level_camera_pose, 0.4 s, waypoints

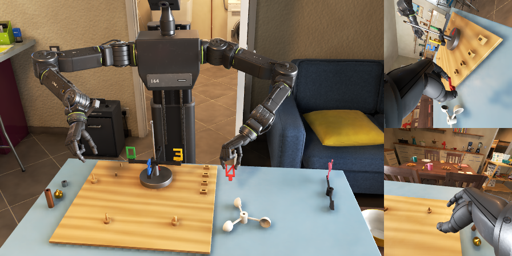R -347 616 991, 50 83 -26, -41 -5 -91, 29, tips 13 11 105, 13 67 105, 5 37 63, -8 34 56, -18 32 50. L 119 705 1047, -7 88 -46, 99 10 5, 16, tips 13 -20 104, 13 -59 105, 6 -38 54, -8 -35 49, -18 -34 44. Base. Camera 797, -1 47 88, 100 2 0
R413654498550583474459495409029t500500500i500500500m500500500r500500500l500500500 L530676512493588454599510505016t500500500i500500500m500500500r500500500l500500500 B500500500

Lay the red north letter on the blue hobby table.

R443655503567573487482500402028m499500500l499500500 L532688511494583444599500489001t502491498i501508499r500499499l500500501
